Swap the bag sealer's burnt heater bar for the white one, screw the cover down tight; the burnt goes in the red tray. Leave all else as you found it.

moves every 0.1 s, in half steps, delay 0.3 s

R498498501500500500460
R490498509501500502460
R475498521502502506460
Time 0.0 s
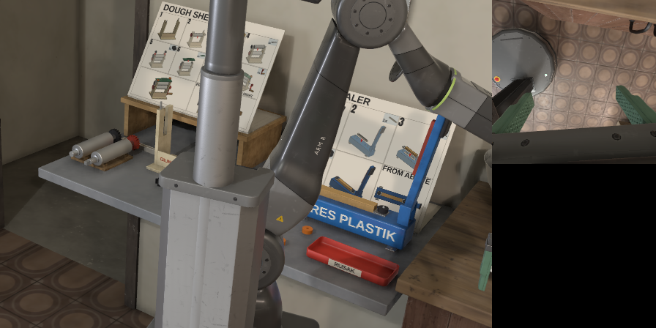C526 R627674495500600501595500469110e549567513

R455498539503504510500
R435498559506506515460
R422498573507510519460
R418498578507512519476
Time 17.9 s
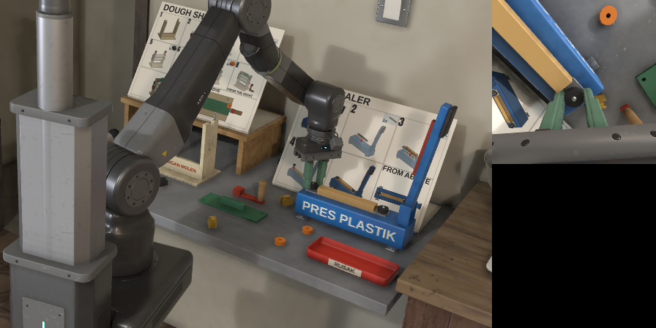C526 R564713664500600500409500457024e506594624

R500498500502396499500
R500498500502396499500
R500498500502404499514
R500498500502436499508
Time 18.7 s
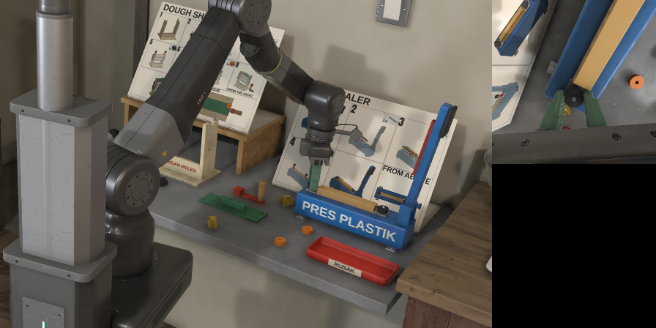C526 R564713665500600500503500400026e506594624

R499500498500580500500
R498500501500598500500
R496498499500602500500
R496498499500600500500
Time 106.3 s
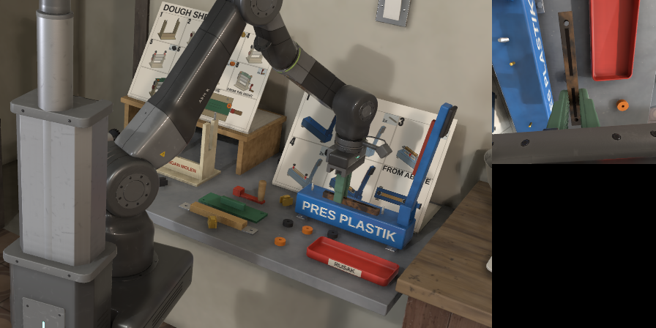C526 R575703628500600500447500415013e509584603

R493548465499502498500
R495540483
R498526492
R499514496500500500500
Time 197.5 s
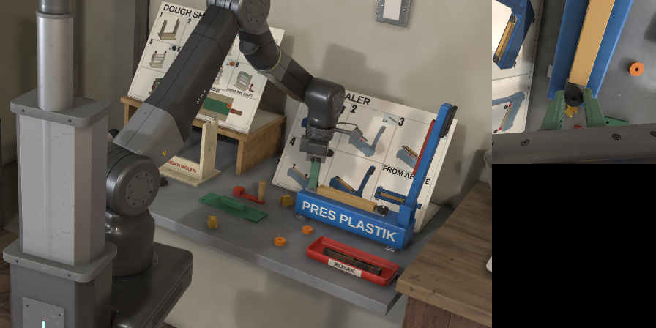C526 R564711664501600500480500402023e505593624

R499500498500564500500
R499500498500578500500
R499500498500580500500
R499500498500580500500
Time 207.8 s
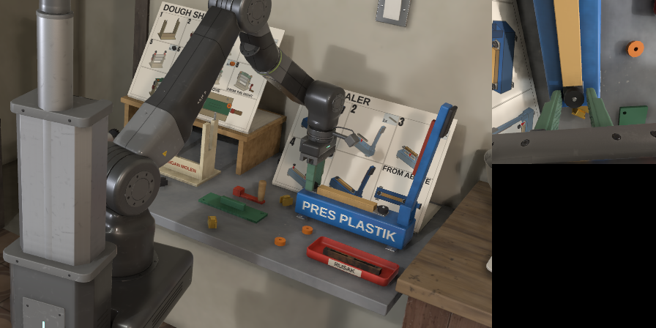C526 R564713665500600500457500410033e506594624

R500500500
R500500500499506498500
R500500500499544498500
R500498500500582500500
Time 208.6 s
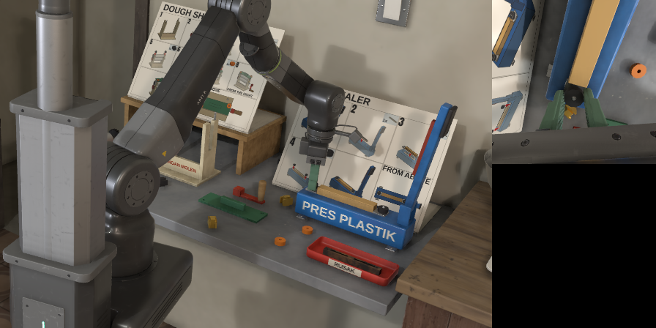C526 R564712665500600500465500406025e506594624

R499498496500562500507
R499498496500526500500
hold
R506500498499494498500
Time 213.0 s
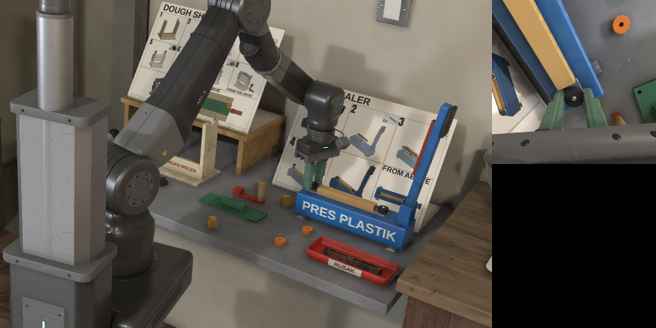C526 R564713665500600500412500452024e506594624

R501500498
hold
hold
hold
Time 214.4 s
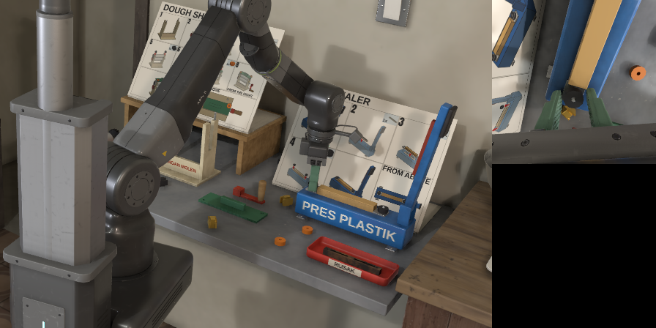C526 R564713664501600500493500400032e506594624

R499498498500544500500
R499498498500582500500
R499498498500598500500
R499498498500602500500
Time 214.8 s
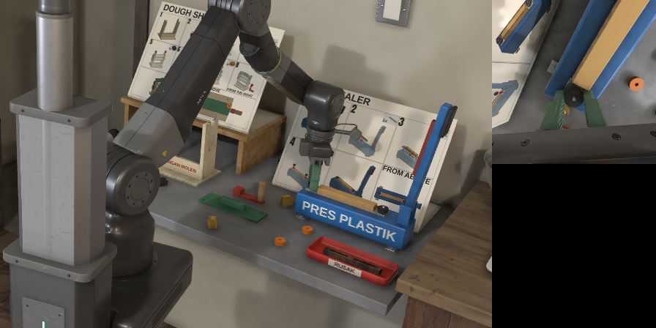C526 R564713665500600500498500400024e506594624

R499498498500604500500
R499498498500596500514
R499498498500562500508
R499498498500526500500
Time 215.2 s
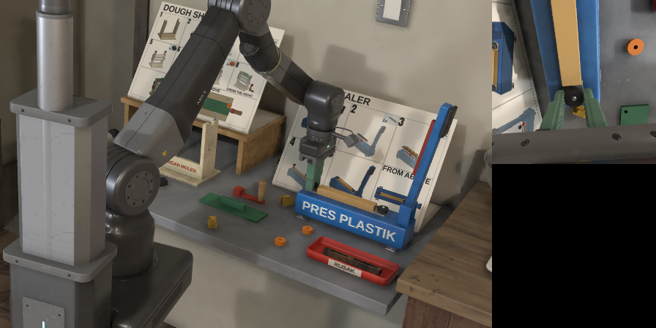C526 R564713665500600500439500421024e506594624

R499498498500508500500
R499498498500496500500
R499498498500458500500
R499498498500418500500
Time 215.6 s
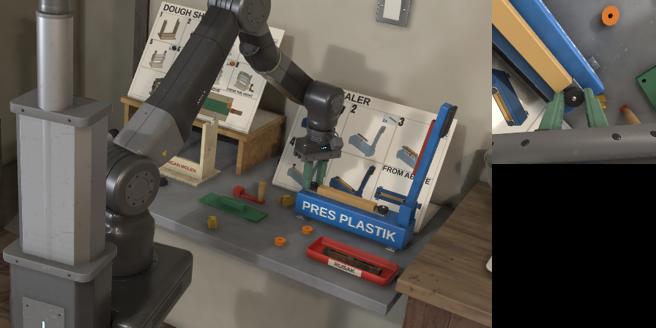C526 R564713665500600500409500458031e506594624

R498498499500402500500
R498498499500400500500
R498498499500398500500
R498498499500404500481
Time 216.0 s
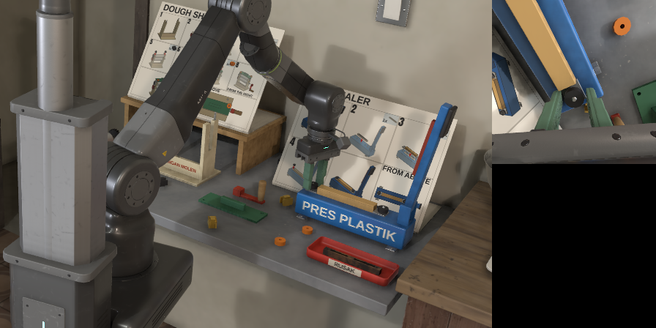C526 R564713664500600500433500425032e506594624

R498498499500438500500
R498498499500476500500
hold
R500500500499506498500
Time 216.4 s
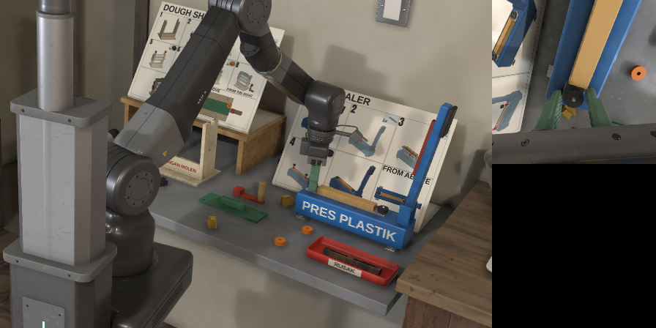C526 R564713665500600500493500400032e506594624

R499500498499542498500
R501500498500582500500
R501500498500600500500
R499498498500604500500
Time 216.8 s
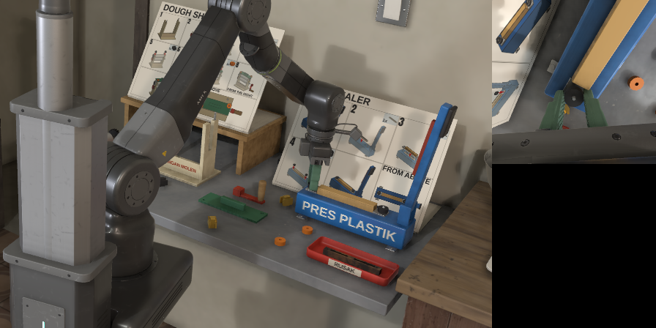C526 R564713665500600500502500400025e506594624

R499498498500604500500
R499498498500596500515
R499498498498562501508
R499498498498526501500
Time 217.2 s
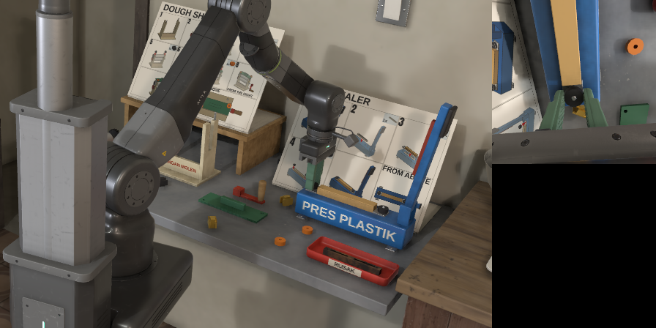C526 R564713665500600500439500421025e506594624

R499498498500508500500
R499498498500496500500
R499498498500458500500
R499498498499420498500
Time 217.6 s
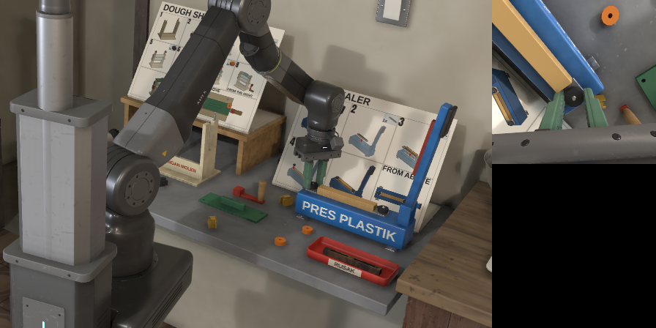C526 R563712665500600500409500458032e506594624

R499498498500402500500
R498498499500398500500
R498500499500398500500
R498498499500406500480
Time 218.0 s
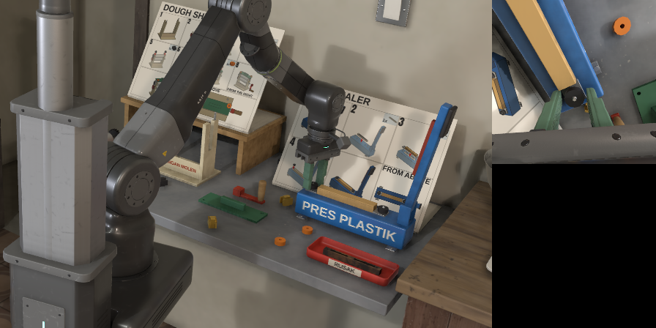C526 R564712664500600500426500432033e506594624

R498498499500440500500
R498498499500474500500
R500500500
R500500500500506500500
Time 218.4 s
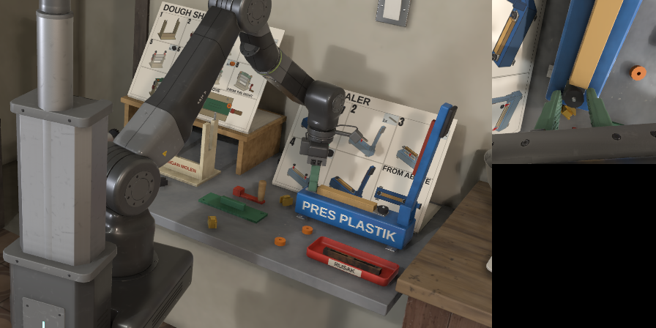C526 R564713665500600500493500400033e506594624

R499500498499544498500
R499500498499584498500
R499500498500600500500
R499500498500602500500
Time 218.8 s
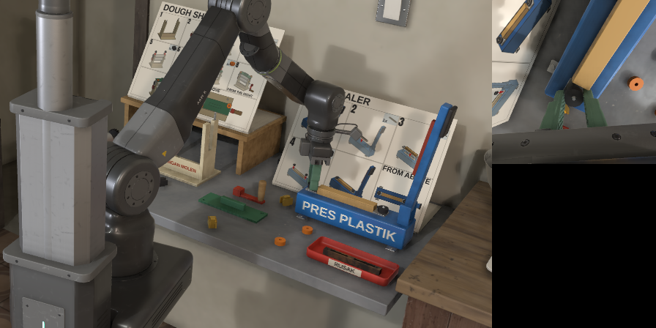C526 R564712665500600500498500400024e506594624

R499500498500604500500
R499500498500598500514
R499500498500562500508
R499498498500526500500
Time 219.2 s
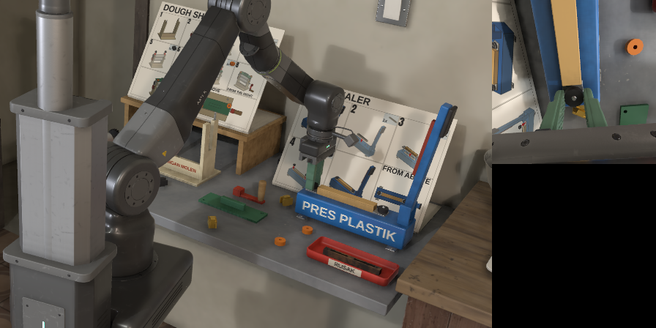C526 R564713665500600500432500427024e506594624

R499498498
R504498499499494498500
R501500498500456500500
R499500498502418499500
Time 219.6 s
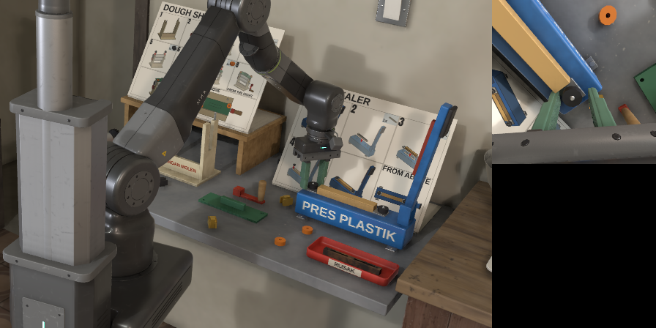C526 R563713664500600499409500458037e506594624

R498498499502402499500
R498496499500398500500
R498498499499398498500
R498500499500406500481
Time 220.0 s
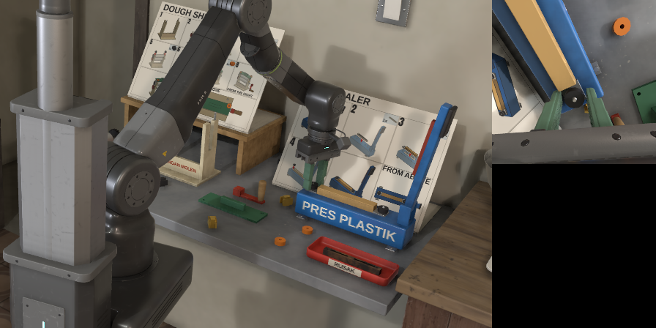C526 R564713664500600500426500432032e506594624

R496498499500438500500
R498498499500474500500
hold
R499498498500508500500
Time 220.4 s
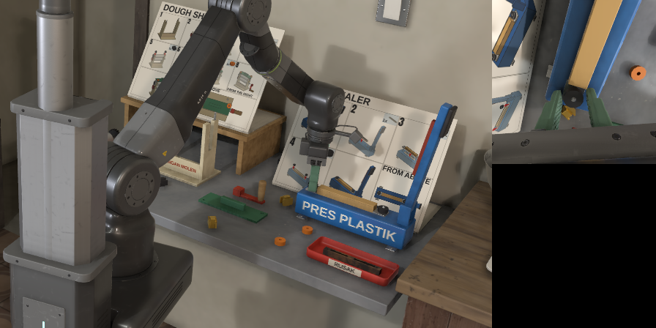C526 R564713664500600500498500400032e506594624

R499498498500544500500
R499498498500582500500
R499498498500598500500
R499500496500602500500
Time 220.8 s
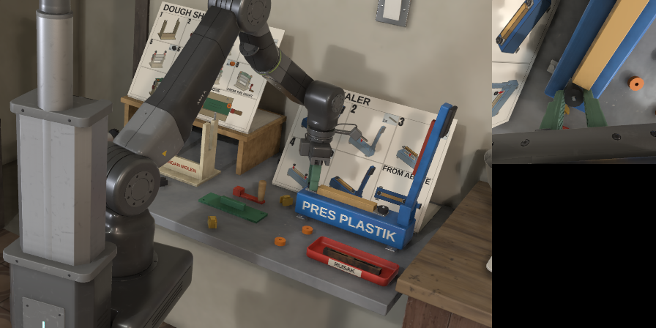C526 R564713665500600500502500400024e506594624

R499498496500602500500
R499498496500596500515
R499498496500564500508
R499498496500528500500
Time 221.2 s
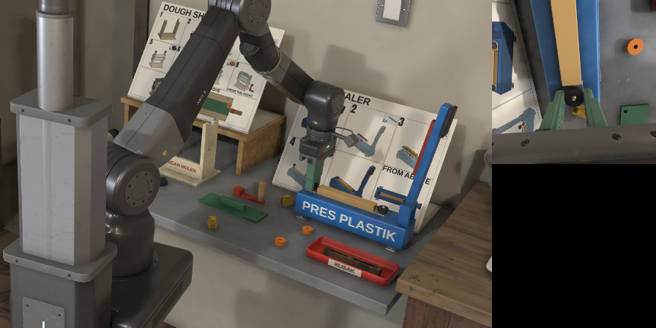C526 R564713665500600500431500427024e506594624

hold
hold
R499500498
hold
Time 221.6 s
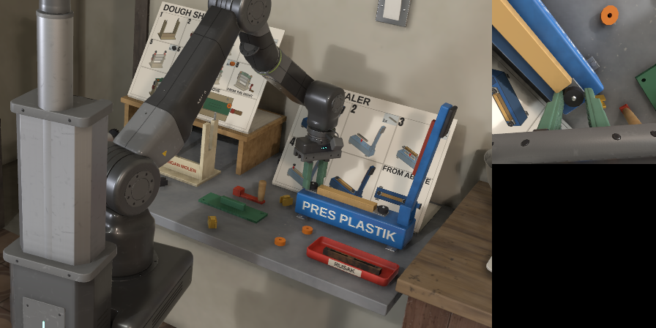C526 R563713664500600500409500459032e506594624

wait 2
R499500498499458498500
R501500496499414498500
R499498498500398500500
R498498499500398500500
R498498501500400500500
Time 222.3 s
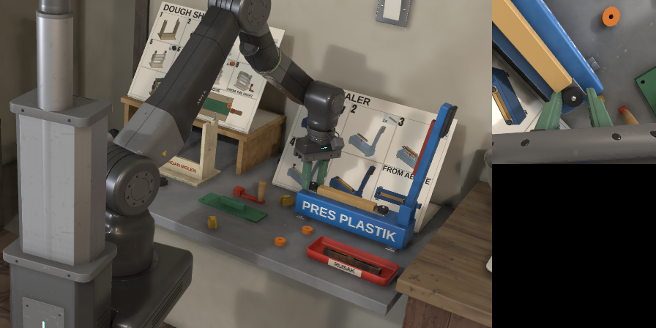C526 R564713664500600500415500448032e506594624

R498498501500406500481
R498498499500438500500
R498498499500474500500
hold
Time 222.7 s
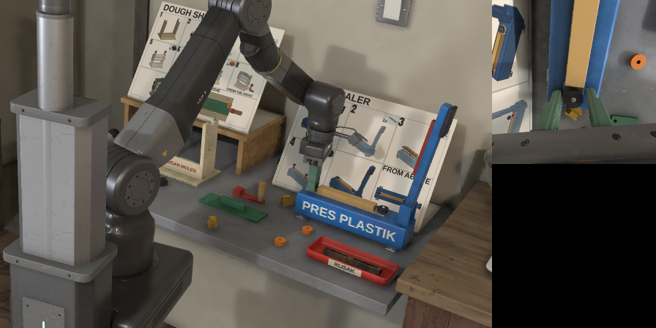C526 R564713665500600500484500401032e506594624

R499498498499506498500
R499498498499544498500
R499500498500582500500
R499498498500600500500
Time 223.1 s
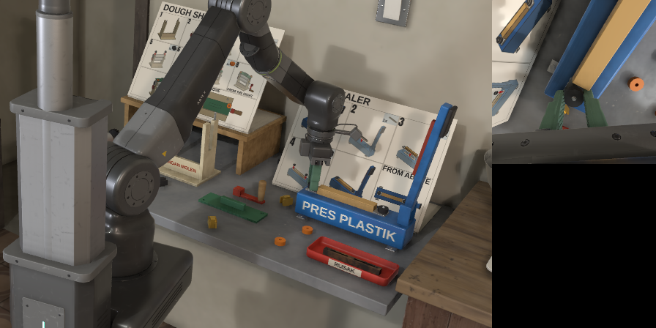C526 R564713665500600500504500400024e506594624

R499498498500602500500
R499498498500602500500
R499498498500596500514
R499498498500564500508
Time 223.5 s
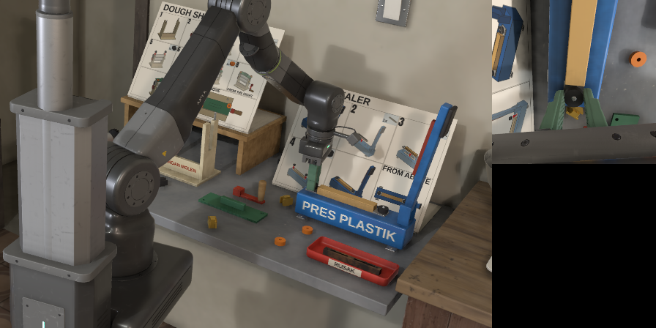C526 R564713665500600500455500411024e506594624

R499498498500528500500
hold
R501500498500494500500
R501500498500458500500
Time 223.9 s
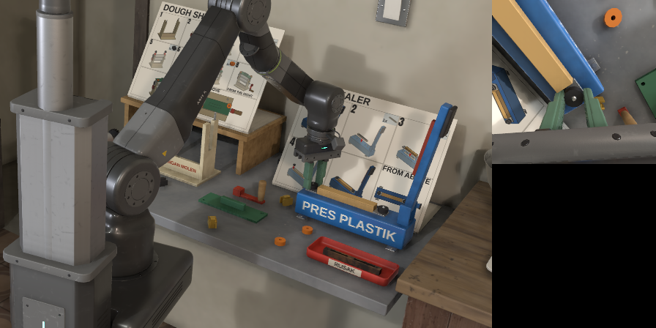C526 R563713664500600500410500457037e505594624

R501500498500420500500
R498498499500402500500
R496498499500398500500
R496498499500398500500
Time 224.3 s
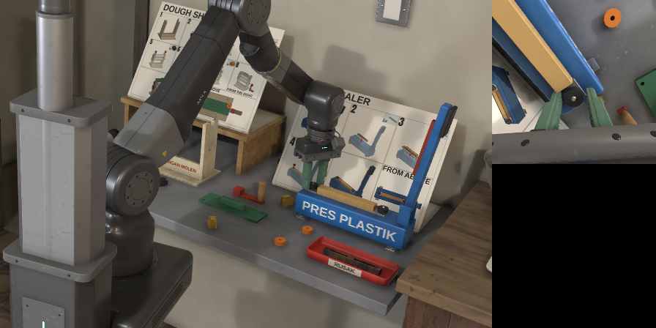C526 R564713664500600500420500440032e506594624

R498498499500404500481
R498498499500438500500
R498498501500476500500
hold
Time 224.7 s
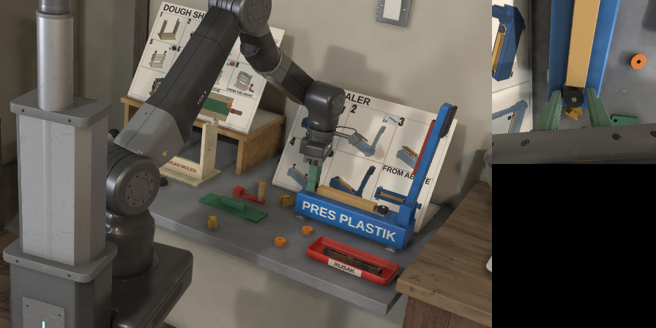C526 R564713665500600500484500401032e506594624

R500498500502506499500
R500498500501542498500
R500498500499582498500
R500498500500600500500
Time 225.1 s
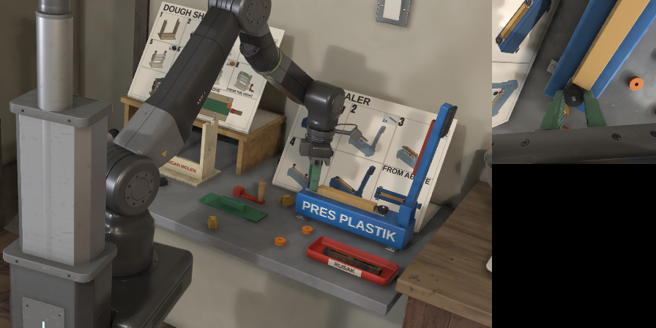C526 R564713665500600500504500400024e506594624

R499498498500602500500
R499498498500604500500
R499498498500598500514
R499498498500562500508
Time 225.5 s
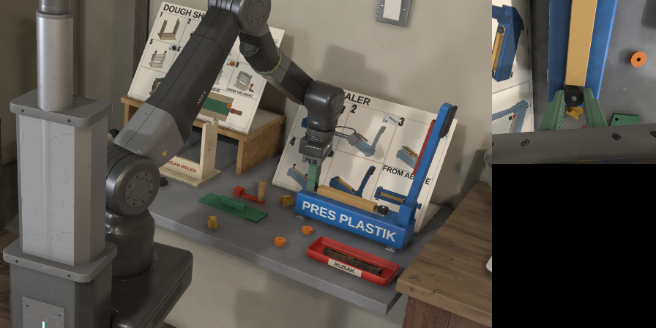C526 R564713665500600500455500411024e506594624

R499498498500524500500
R499498498500506500500
R499498498499494498500
R499498498499456498500
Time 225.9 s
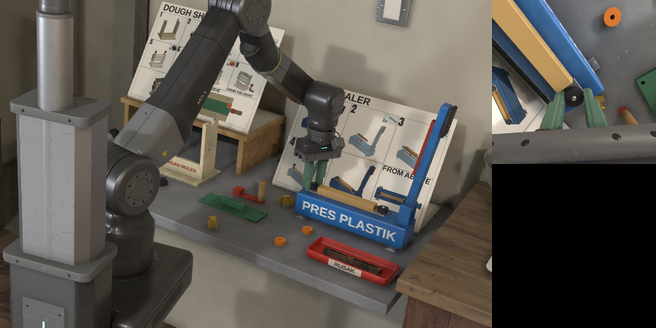C526 R564713665500600500409500458024e506594624

R500498500500418500500
R500498500500402500500
R498498499500398500500
R497498497500398500500
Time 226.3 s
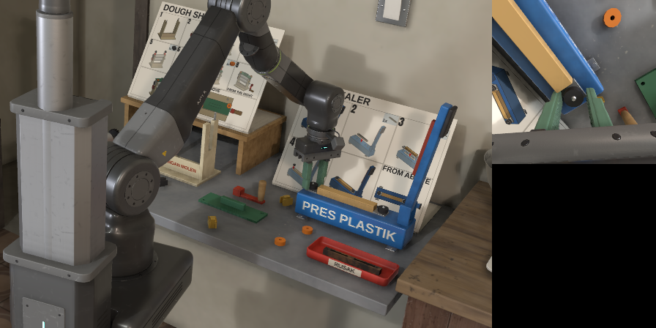C526 R564713664501600500420500440032e506594624

R498500499500404500481
R498500499500438500500
R498498499500476500500
R500498500500494500500
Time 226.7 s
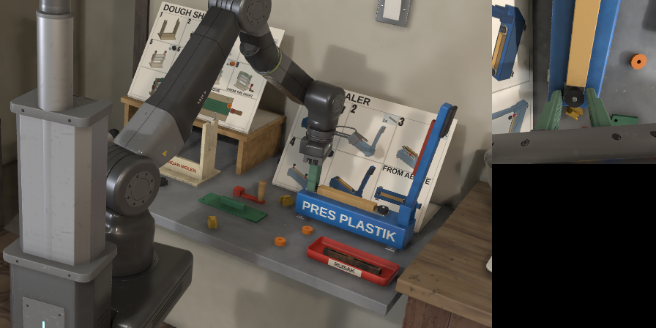C526 R564713665500600500475500403032e506594624

R501498502500506500500
R500498500500544500500
R500498500500582500500
R500500500499600498500
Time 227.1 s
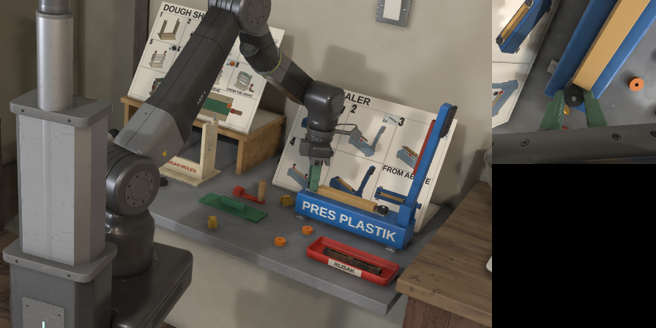C526 R564713665500600500504500400024e506594624

R499500498499604498500
R499498498500604500500
R499498498500596500514
R499498498500562500508
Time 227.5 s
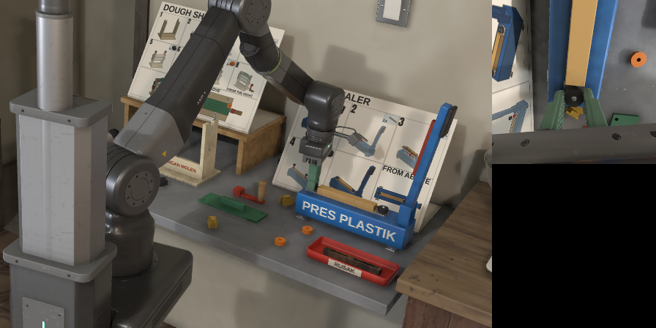C526 R564713665500600500447500415024e506594624

R499498498500526500500
R499498498500508500500
R499498498500494500500
R504498499499458498500
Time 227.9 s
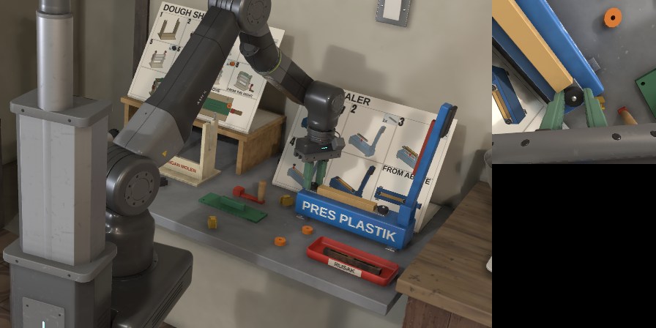C526 R564713665500600500410500457024e506594624

R499500498500420500500
R498500499500400500500
R498498499500398500500
R498498499500398500500
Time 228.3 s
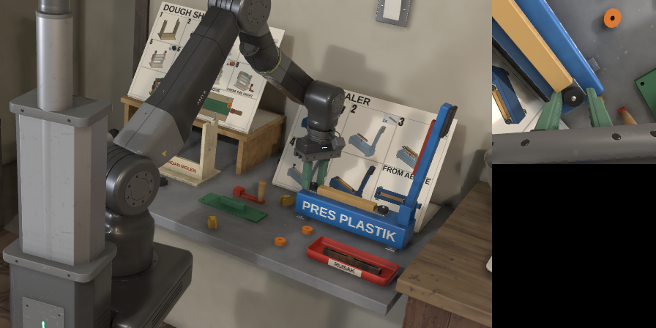C526 R564713664500600499420500440032e506594624

R498498499500406500481
R498498499500440500500
R498498501500474500500
hold
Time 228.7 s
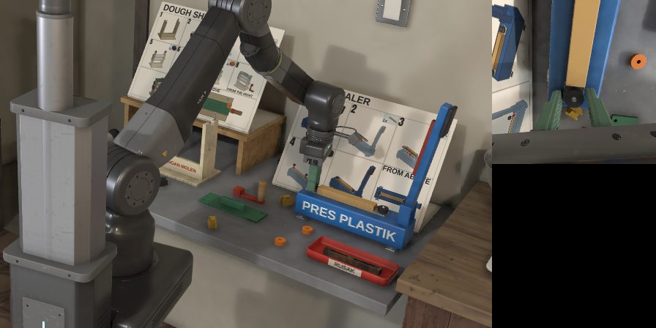C526 R564713664500600500476500403032e506594624

R500498500500506500500
R499498498500544500500
R498498499500582500500
R498498499499600498500
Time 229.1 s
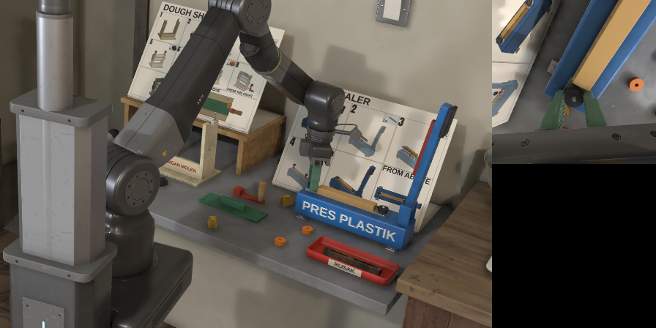C526 R564713665500600500504500400024e506594624

R499498498499602498500
R499498498500602500500
R499498498500596500514
R499498498500562500508
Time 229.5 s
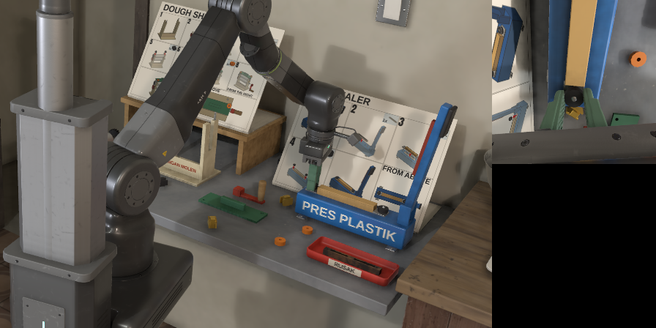C526 R564713665500600500455500411024e506594624

R499498498500524500500
R501498498499506498500
hold
hold
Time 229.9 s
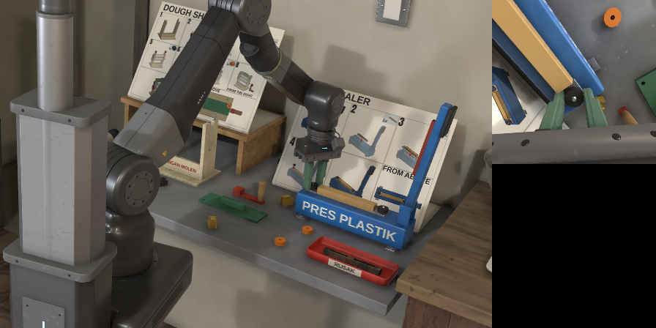C526 R563713664500600500409500458037e506594624

hold
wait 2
R501498498500456500500
R501498498500414500500
R499498498500400500500
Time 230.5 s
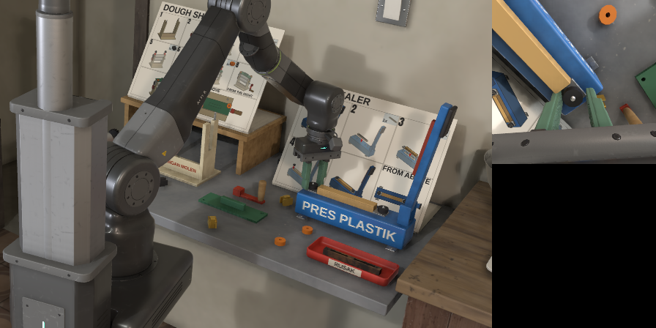C526 R563713664500600500409500459032e506594624

R498498501500398500500
R496498501500398500500
R496498499500406500481
R498498499502438499500
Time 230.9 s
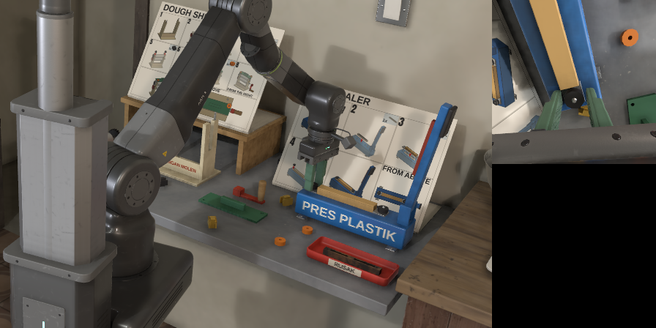C526 R564713664500600500449500414032e506594624

R498498499502474499500
hold
R500500500499506498500
R500500500499544498500
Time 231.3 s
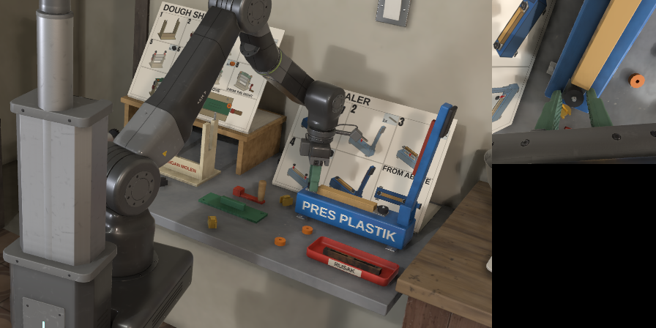C526 R564713665500600500503500400032e506594624

R500500500500582500500
R499500498500598500500
R499498498500602500500
R499498498498604501500
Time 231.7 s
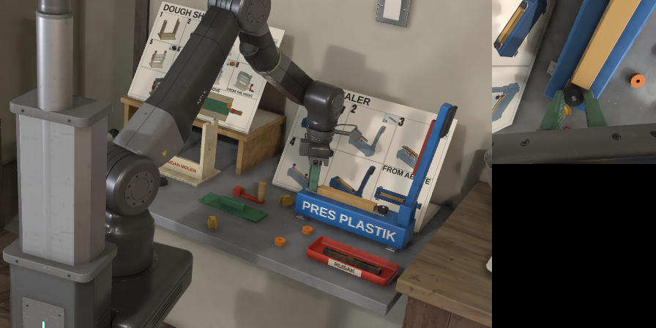C526 R564713665500600500482500402025e506594624

R499498498498596501514
R499498496500562500507
R499498496500528500500
hold
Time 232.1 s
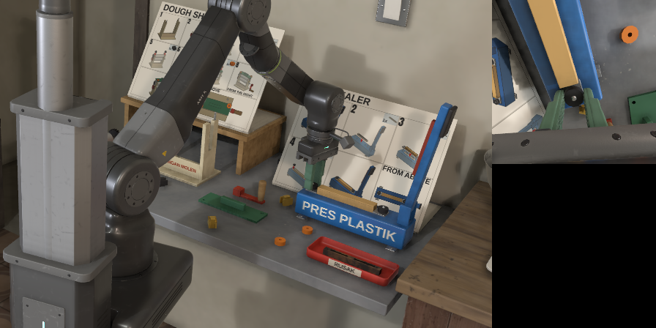C526 R564713665500600500425500434025e506594624

R502498499500494500500
R501500498500456500500
R499500498500418500500
R498498501499402498500
